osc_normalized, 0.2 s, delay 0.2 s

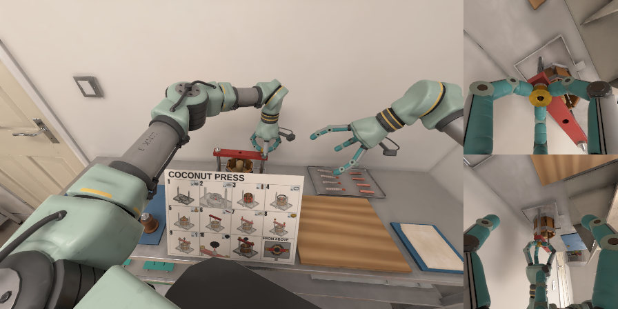R 630 -64 284, 0 56 -83, -86 42 28, 130, tips 0 -73 147, 63 36 147, -63 36 147. L 637 151 195, 0 0 -100, -96 -28 0, 25, tips 0 20 131, 18 -11 131, -18 -11 131. Base. Head 26 40. Camera 105 37 637, 68 33 -65, 44 -90 0

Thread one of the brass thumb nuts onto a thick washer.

[0.000, 0.000, 0.000, 0.000, 0.000, 0.000, -0.82, 0.000, 0.000, 0.000, 0.000, 0.000, 0.000, 0.000, 0.000, 0.000, 0.003, -0.001, -0.005, -0.001, 0.002, 0.138, 0.68, 0.000, 0.026, 0.011, 0.034, -0.023, 0.019, -0.047, -0.020, 0.022, 0.000, 0.000, 0.000, 0.000, 0.000]
